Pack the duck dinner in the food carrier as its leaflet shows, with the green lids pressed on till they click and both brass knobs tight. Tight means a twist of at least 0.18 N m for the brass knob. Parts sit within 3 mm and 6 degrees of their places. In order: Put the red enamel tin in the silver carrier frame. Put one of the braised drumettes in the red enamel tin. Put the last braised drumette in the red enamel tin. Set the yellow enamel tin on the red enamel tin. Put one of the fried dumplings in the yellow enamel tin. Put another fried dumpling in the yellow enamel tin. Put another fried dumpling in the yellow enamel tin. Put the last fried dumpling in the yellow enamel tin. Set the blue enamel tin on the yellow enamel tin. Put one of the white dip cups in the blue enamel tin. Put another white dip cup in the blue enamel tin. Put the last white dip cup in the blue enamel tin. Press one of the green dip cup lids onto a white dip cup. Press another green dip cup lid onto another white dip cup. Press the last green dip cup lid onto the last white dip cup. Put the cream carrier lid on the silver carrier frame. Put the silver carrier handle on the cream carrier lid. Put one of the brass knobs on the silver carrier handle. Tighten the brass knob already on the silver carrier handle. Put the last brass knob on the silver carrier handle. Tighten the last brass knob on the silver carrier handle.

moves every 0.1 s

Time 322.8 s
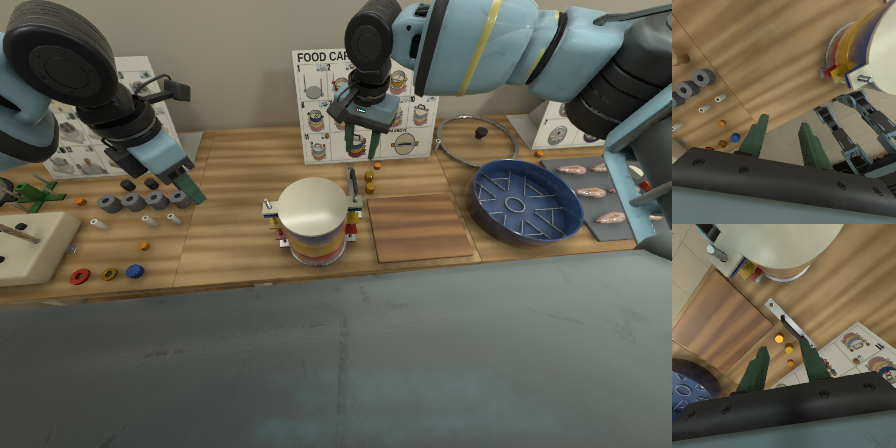C560 R516591350500600500408500540044e584532313 L436582314500600500580500441043e375539269 E494560

R502508517500482500500 L486499501500486500500
R501515515500482500497 L486501500500486500500
R499522514501482500500 L486500501500486501500
R497530510500482500500 L487500500500486500500
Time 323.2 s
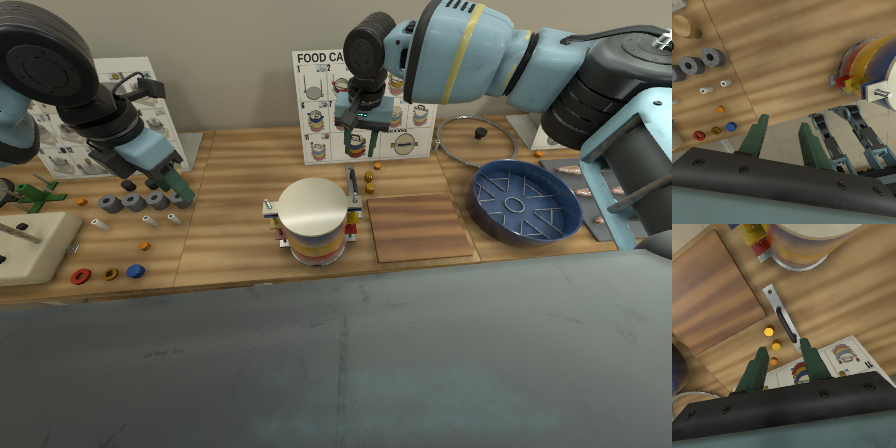C560 R516599357500600500401500514044e581536314 L430582314500600500591500459043e372539265 E494560

R498536508500482500500 L487499500500486500500
R499538506501483500500 L486498500500486500500
R500538503501488500500e496517501 L486499500500486500500
R501534502500493500500e496515500 L486501499500488500500
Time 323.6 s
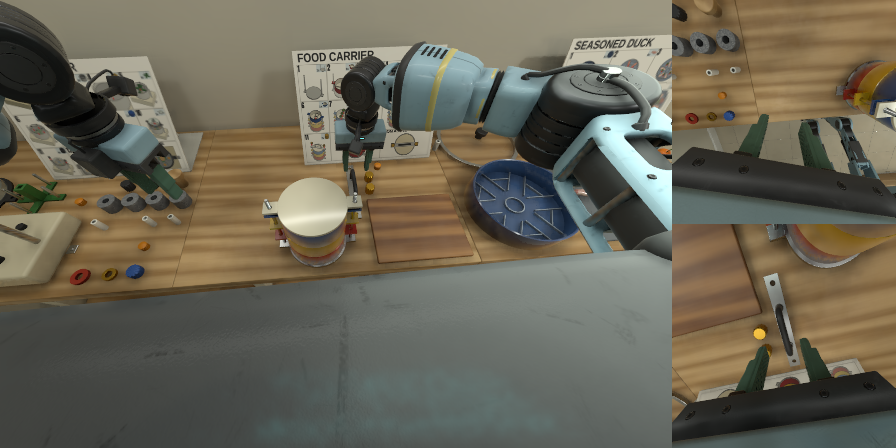C560 R516614358500600500400500493044e577544314 L424582314500600500598500479043e370539261 E494560

R500526500e497513500 L489501499500491500500
R499517500e498509499 L493500500500493500500
R499511499e500505499 L497501500
hold
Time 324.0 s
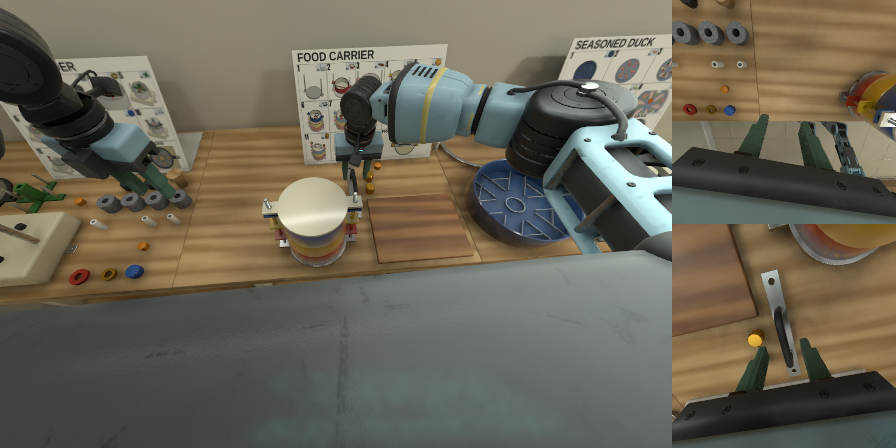C560 R516621358500600500400500491044e576548314 L421582313500600500599500487043e368539258 E494560

hold
hold
R500502500500500500496
R499505499500500500492
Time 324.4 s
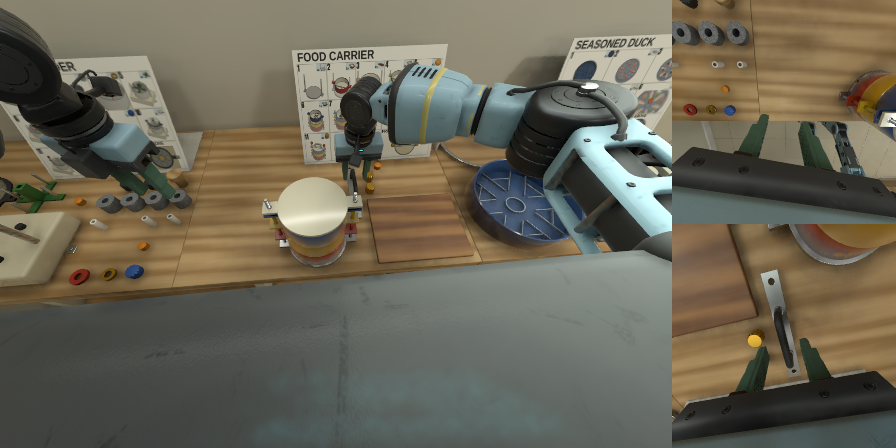C560 R516621358500600500400500491037e576548314 L421582313500600500599500487043e368539258 E494560

R499508499
R499509500500500500497
R500509501
R500509500500500500496
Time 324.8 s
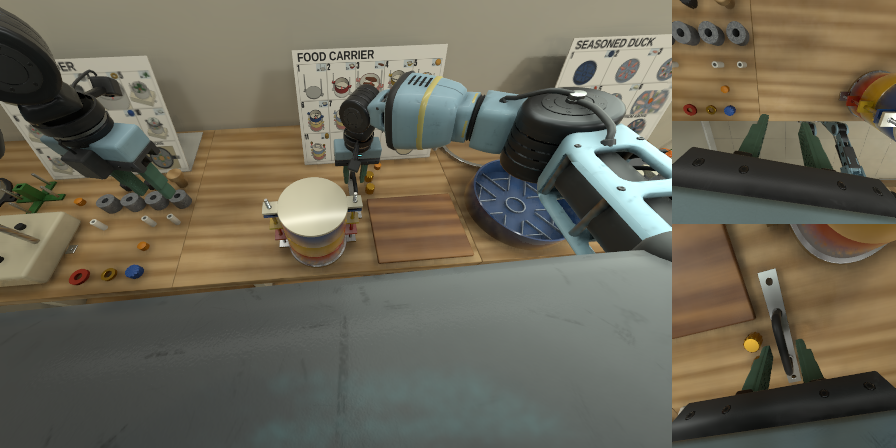C560 R515625358500600500400500491029e575550314 L421582313500600500599500487043e368539258 E494560

R501509500
R501508500500500500496
R501505500
R500503500
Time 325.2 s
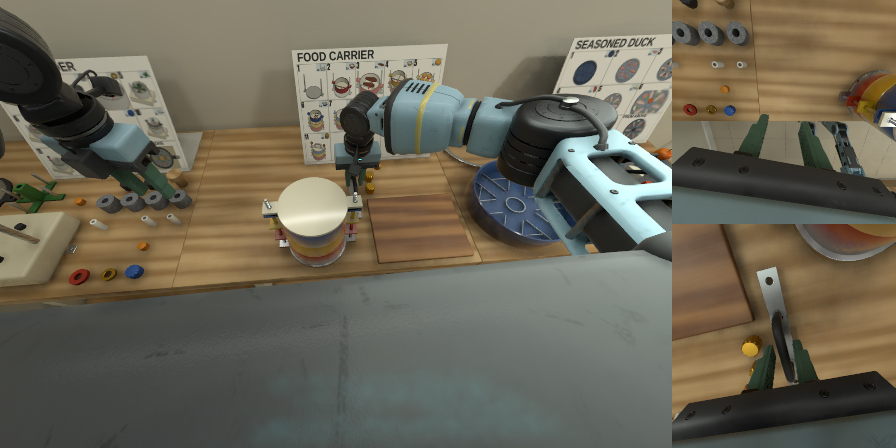C560 R516628358500600500400500491025e575552313 L421582313500600500599500487043e368539258 E494560

hold
R500501500
R500500500500500500475
hold
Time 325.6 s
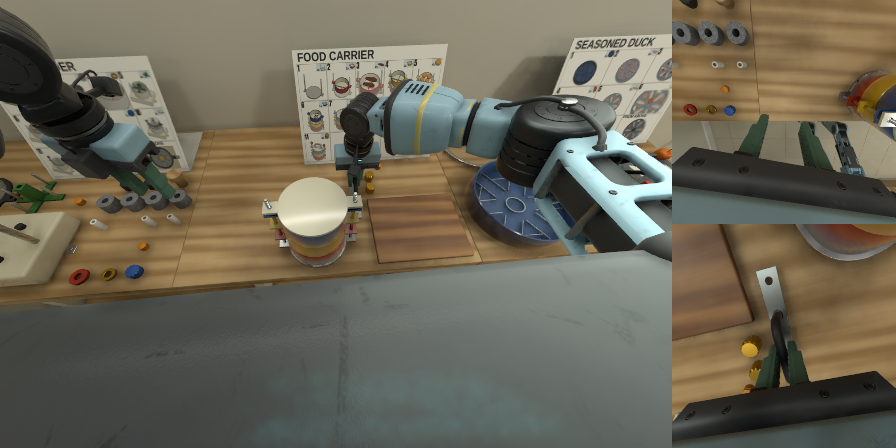C560 R516628358500600500400500491012e575553313 L421582313500600500599500487043e368539258 E494560

R500500500
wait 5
R500495500
R500488501
R500477502
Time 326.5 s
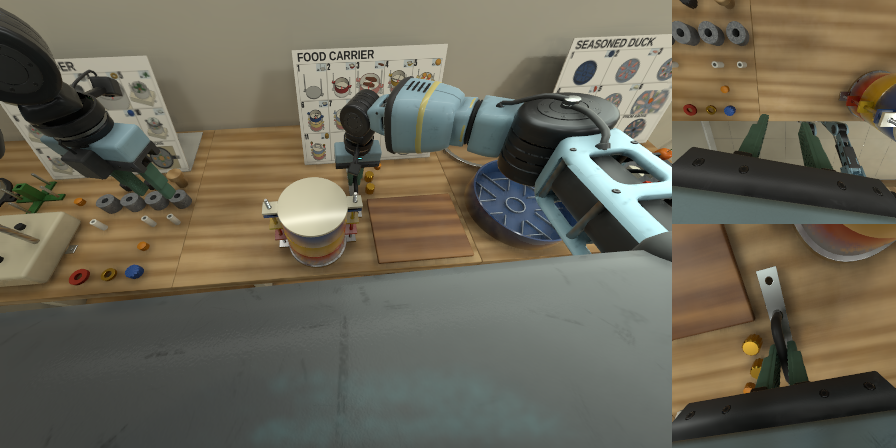C560 R516626358500600500400500491011e575551314 L421582313500600500599500487043e368539258 E494560

R499470501
R499467501500502500500e504481501
R500467501500504500500e503480501
R500466501500505500500e503481500
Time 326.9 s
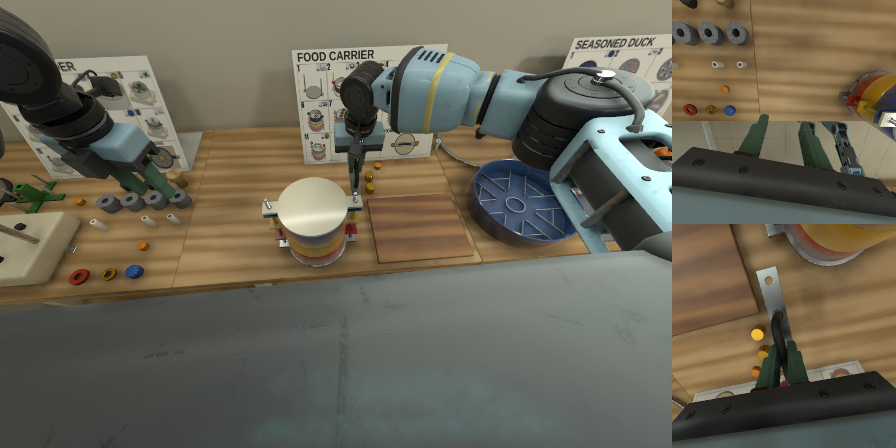C560 R516613359500600500400500494011e577544314 L421582313500600500599500487043e368539258 E494560

R499464501500505500500e502482500
R499465500500505500500e502482500
R500466499500505500500e503483499
R501467499500507500500e502483499
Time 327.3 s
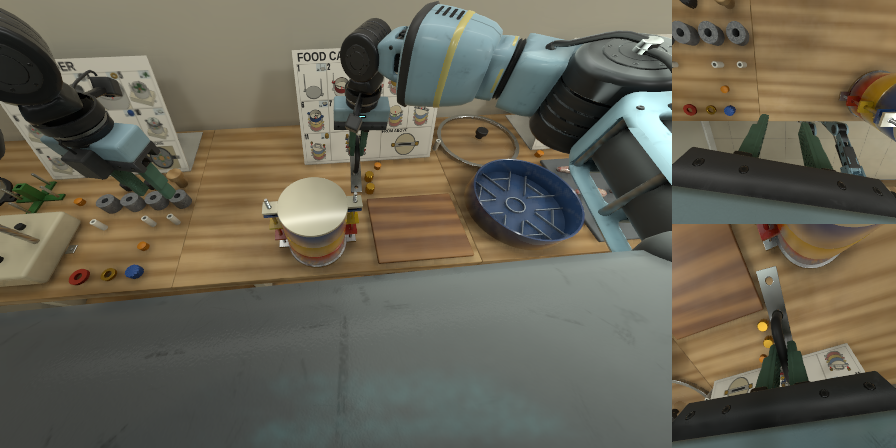C560 R515598359500600500400500502011e578537314 L421582313500600500599500487043e368539258 E494560

R501468499500509500500e501484498
R499471497500511500500e500485499
R497471496500514500500e500484499
R498474495499515500500e499487499 Le500499500
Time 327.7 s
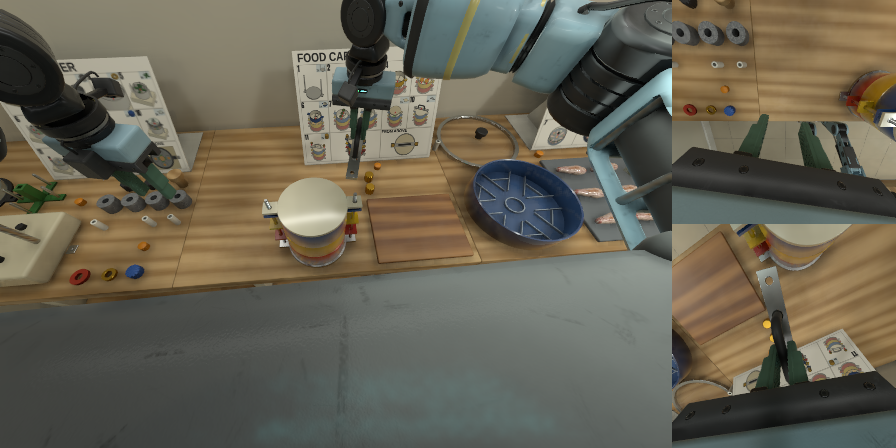C560 R515587358500600500401500516011e578530314 L421582314500600500599500487043e368539259 E494560

R497471495500515500500e499485498
R497474494500515500500e499485497
R496482491500515500500
R494484489500515500500
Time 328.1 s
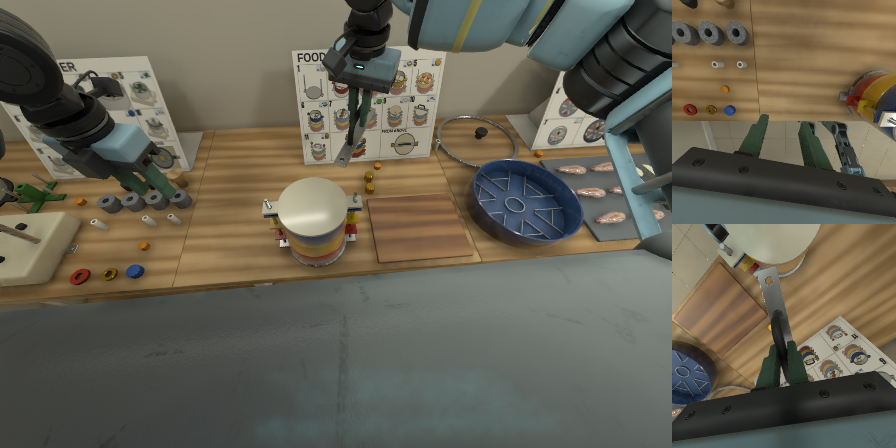C560 R514575355499600501409499541011e578524313 L421582314500600500599500487043e368539258 E494560

R493494484499515500500 L500501499
R490497482500514500500
R489498482500514500500
R488498482500515500500
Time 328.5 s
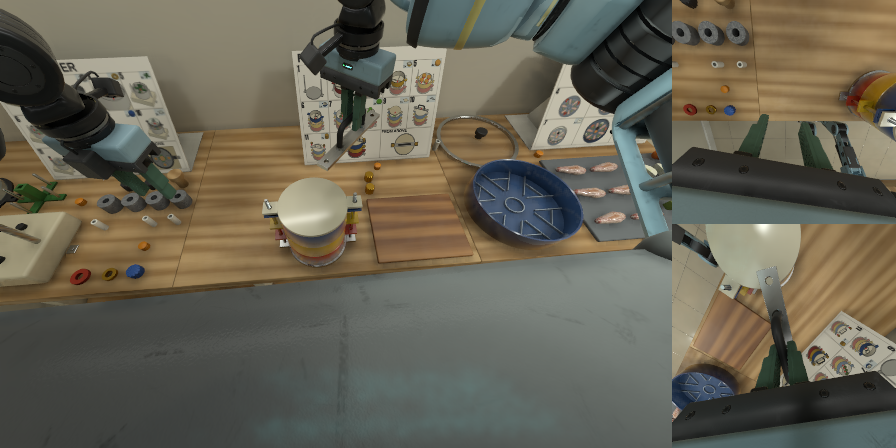C560 R510573349500600500418500557011e578523312 L421582314500600500599500487043e368539258 E494560

R488498483500515500500
R489498483500515500500e496493499
R489499483500515500500e496493499
R489499482500515500500e495495500
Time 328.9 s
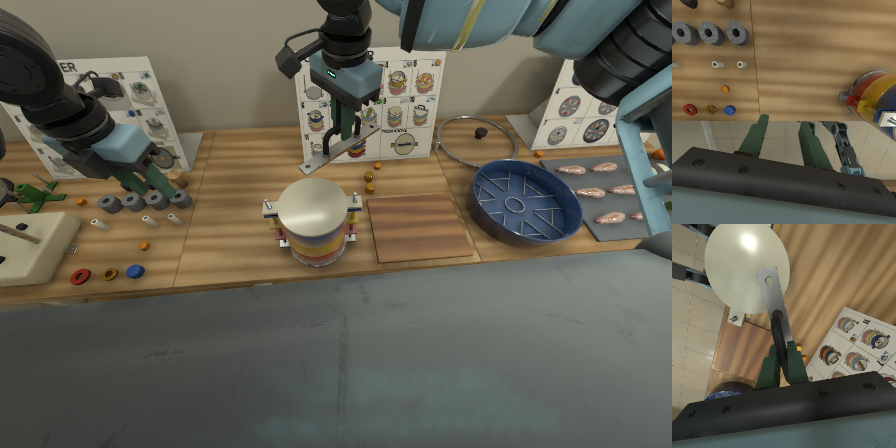C560 R506572342500600501433499575011e577520312 L421582314500600500599500487043e368539258 E494560

R489501482499515500500e495497500
R488499482500515500500e495495499
R489499481500515500500e494494499
R489500481499515500500
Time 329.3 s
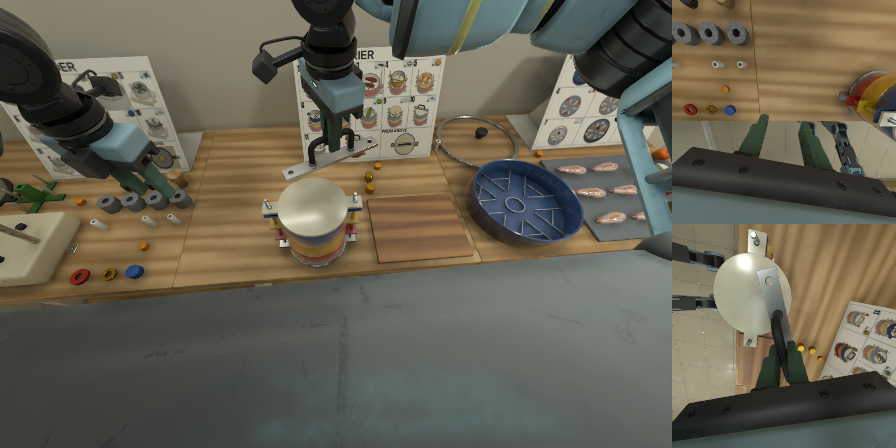C560 R500572332500600501455499589011e574518312 L421582313500600500599500487043e368538258 E494560

R489498482500514500500
R489498483500514500500
R489500483500515500500
R488501482500515500500
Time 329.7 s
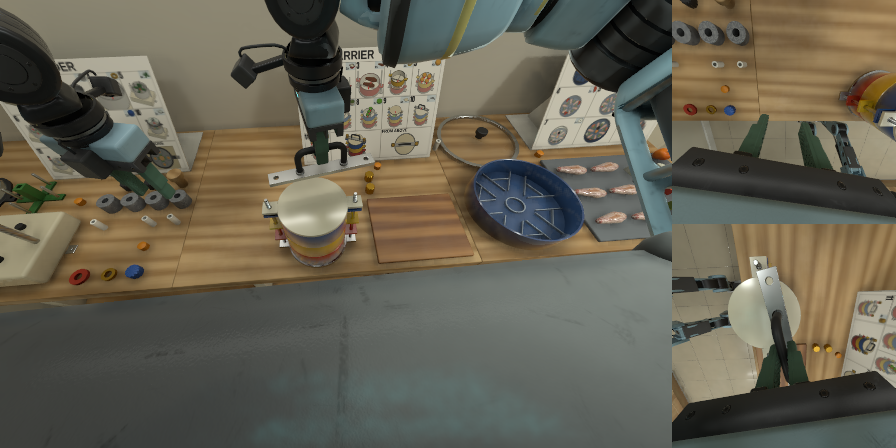C560 R495572325500600501476500597011e571516311 L421582313500600500599500487043e368538258 E494560

R488502480500514500500
R490506481499510501500
R492510484500505501500e494499500
R496512490
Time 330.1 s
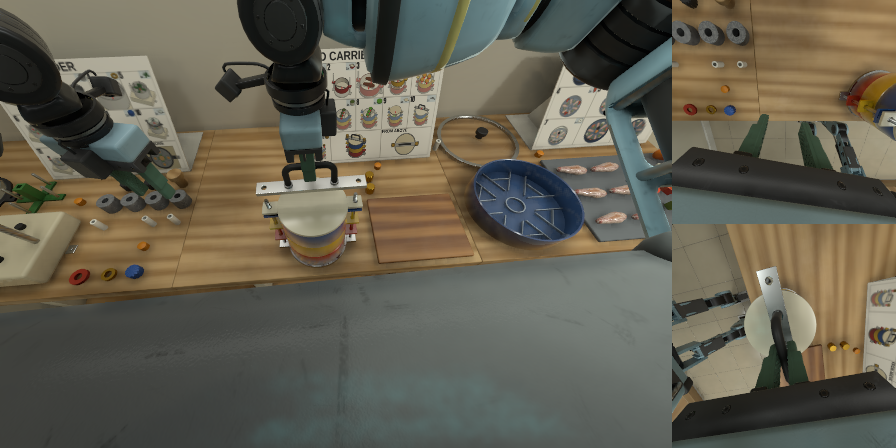C560 R491574317500600500490500600011e568515311 L421581313500600500599500487043e368538258 E494560

R499512496
R500507499
hold
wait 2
R500500501
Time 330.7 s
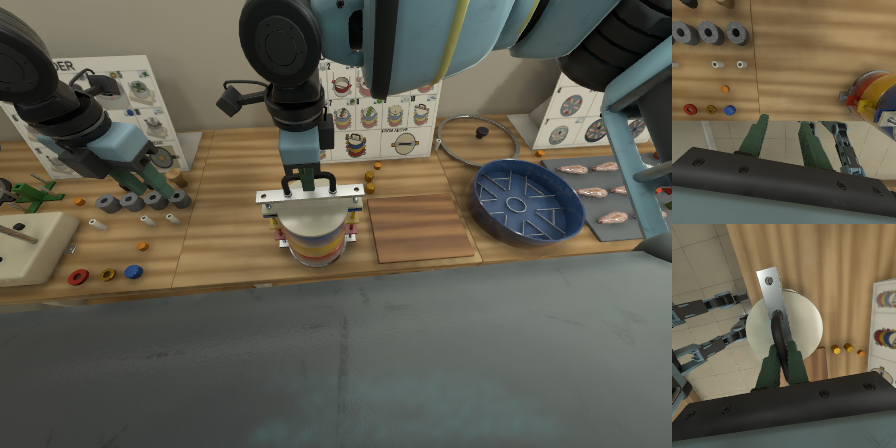C560 R491577315500600501490499600011e568516311 L421581313500600500599500487043e368538258 E494560

R500501501
R500503501
R499504500
R499505500
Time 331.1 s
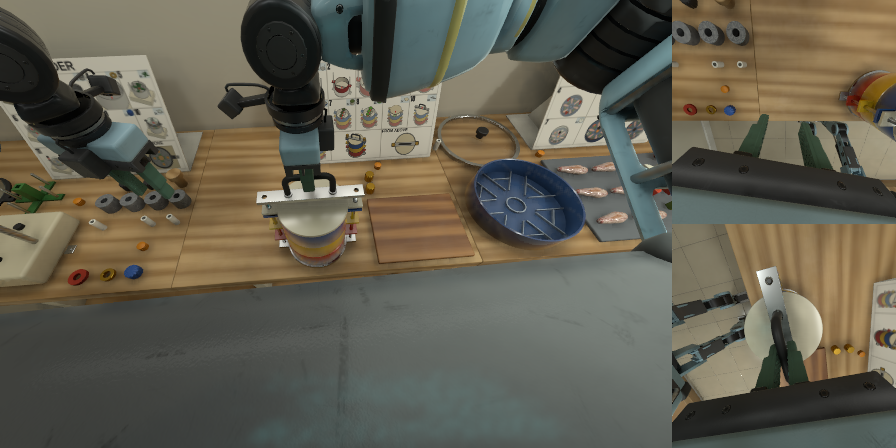C560 R491578316500600501490499600011e567517312 L421581313500600500599500487043e368538258 E494560

R499505500
R500505500
R500505500
R500505500
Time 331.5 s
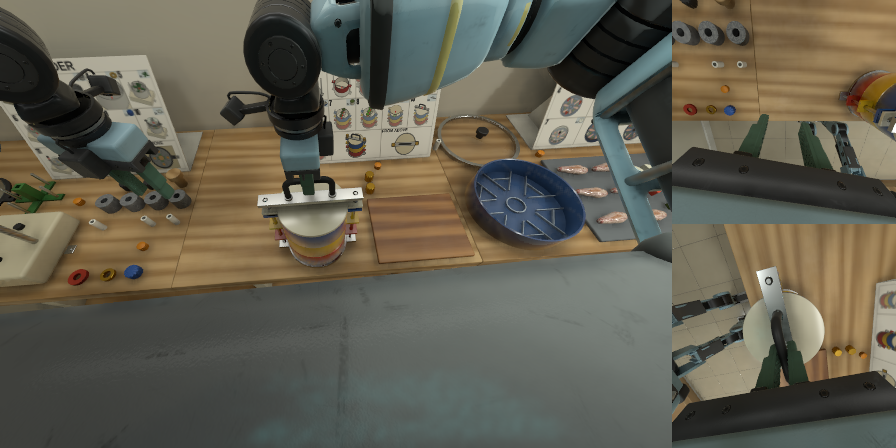C560 R490581316500600501490499600011e567518312 L421581313500600500599500487043e368538258 E494560

R500505500
R500505501
R500505501
R500504500
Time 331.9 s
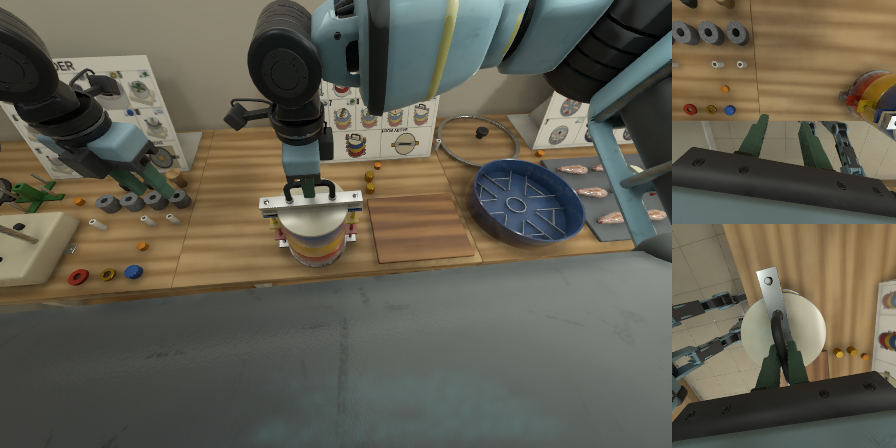C560 R490583316500600500491500600011e567520312 L421581313500600500599500487043e368538258 E494560

R500504500
R500503500
R500502500
R500502500
R500503499
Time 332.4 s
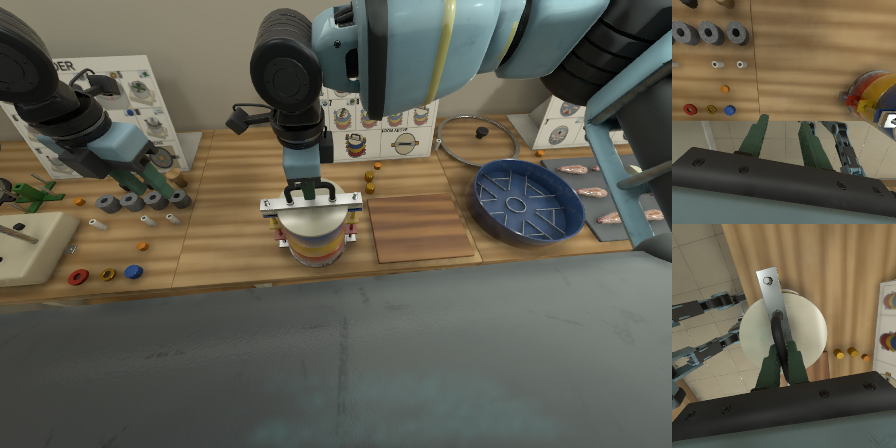C560 R490584316500600501490499600011e567521313 L421581313500600500599500487043e368538258 E494560

R500500500
hold
hold
hold
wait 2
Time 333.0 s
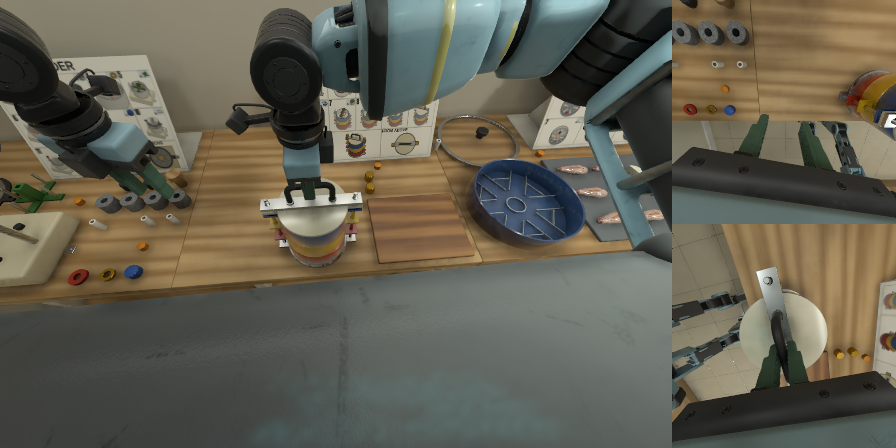C560 R490584316500600501490499600011e567521313 L421581313500600500599500487043e368538258 E494560

R500500500500500500522
hold
hold
hold
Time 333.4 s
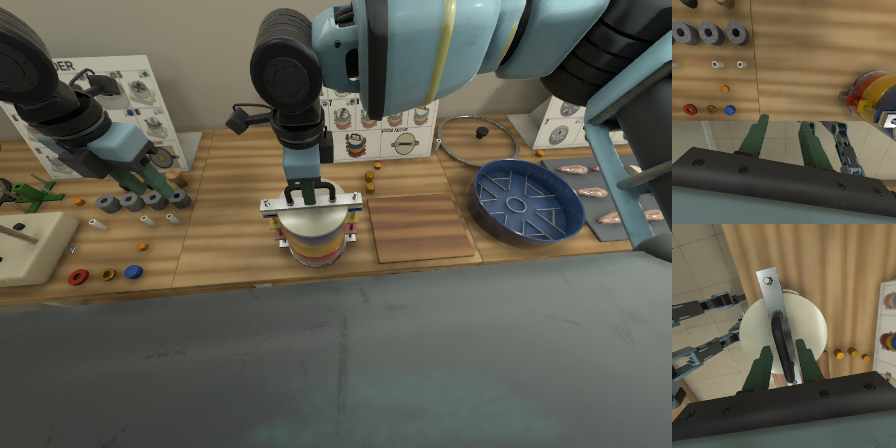C560 R490584316500600501490499600033e567521312 L421581313500600500599500487043e368538258 E494560

R500500499500500500506
hold
R500497500
R500491500
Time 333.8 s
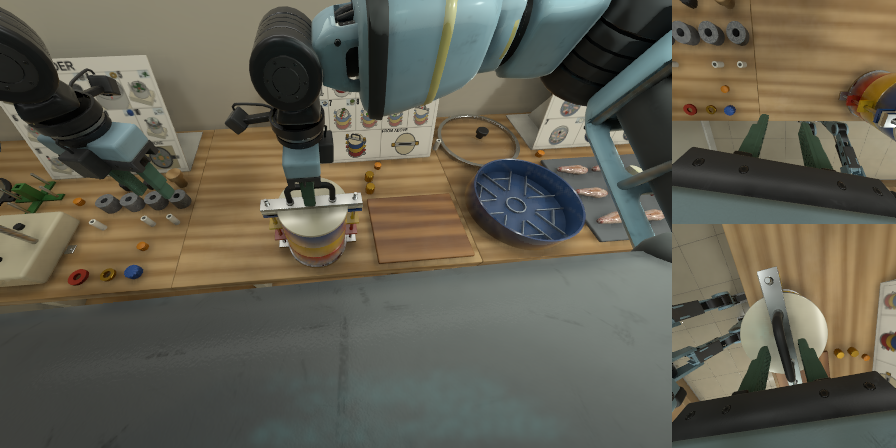C560 R490583315500600501490499600039e567520312 L421581313500600500599500487043e368538258 E494560

R500484501500500500503
R503478503500499500500
R508477507500496499500
R515483513500489499500
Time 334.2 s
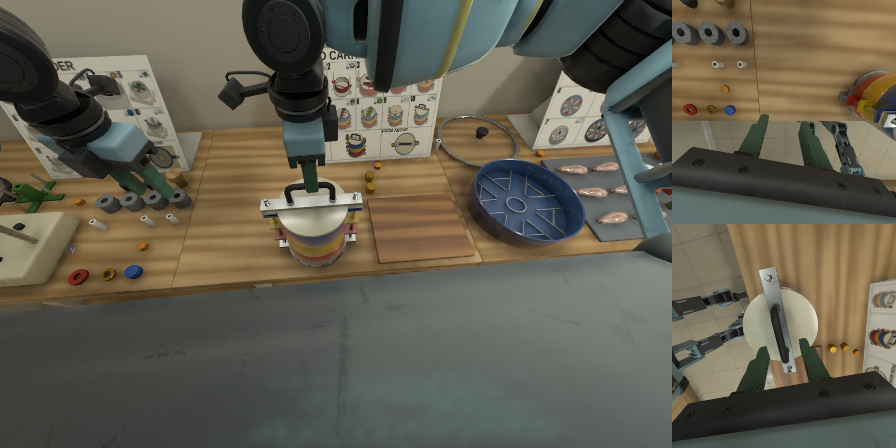C560 R493574318500600501486499599042e569517312 L421581313500600500599500487043e368538258 E494560

R520491518499484500500
R522497520499482500500
R522501521500482500505e517503499
R519506521500482500500
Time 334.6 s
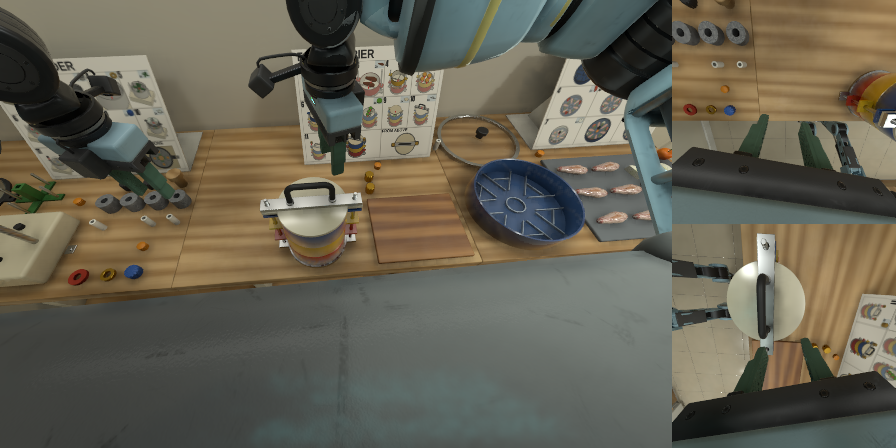C560 R502574327500600500460500592047e576519311 L421581313500600500599500487043e368539258 E494560

R518510520500482500497
R517512519500482500500
R517511520501482500500
R517512520501482500500
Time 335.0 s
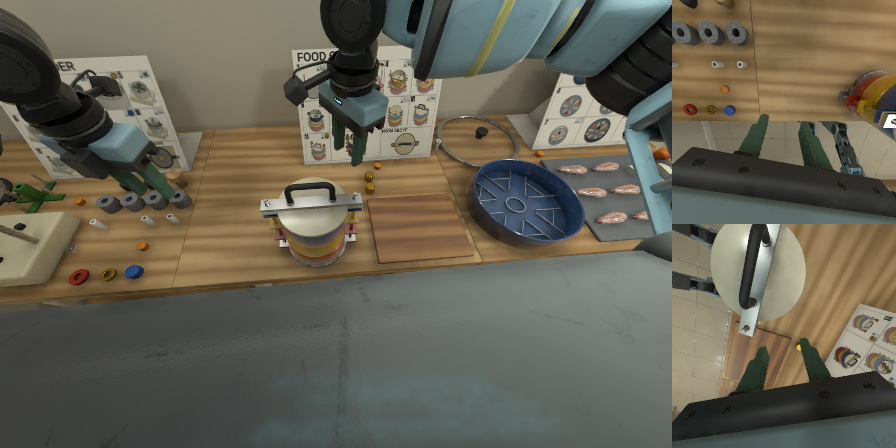C560 R508578334500600500440500580044e582523312 L421581313500600500599500487043e368538258 E494560

R517512520500482499500
R518511519500482499500
R518511518500482500500
R518511517500482500500e511505498
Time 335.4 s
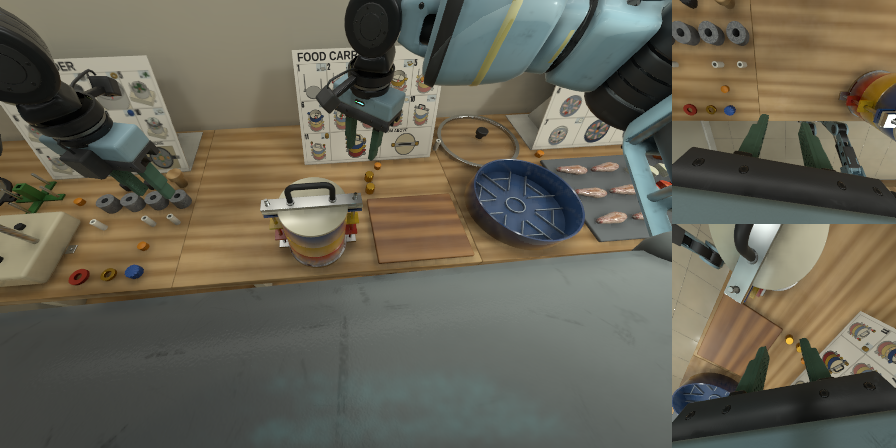C560 R517584343500600500418500558044e586528312 L421581313500600500599500487043e368538258 E494560

R518511518500482500500
R517511519501482500500
R517513520501482500500
R516515520500482500500
